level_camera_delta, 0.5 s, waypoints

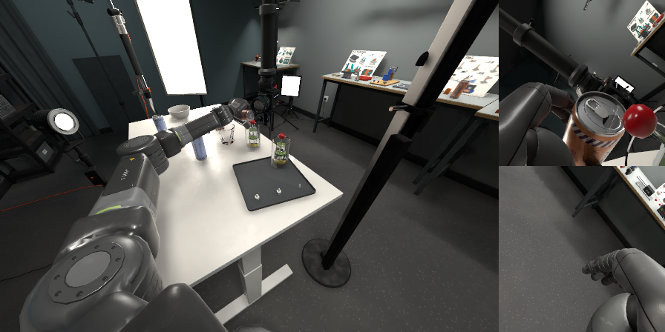R 542 163 -104, 0 100 0, 63 0 77, 96, tips 15 -12 123, 21 106 124, 4 106 125, -13 107 122, -28 104 102. L -44 317 808, 8 70 71, -46 66 -60, 42, tips 15 -17 124, 24 -73 125, 6 -75 125, -10 -42 56, -22 -41 51. Base. Head 39 36. Camera 462, -3 62 78, 100 4 0

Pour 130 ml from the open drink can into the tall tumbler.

R500500500500500500500 L500500500498500499485t501474494i498513497m500514496r499500500l501501501 B500500500 E500500
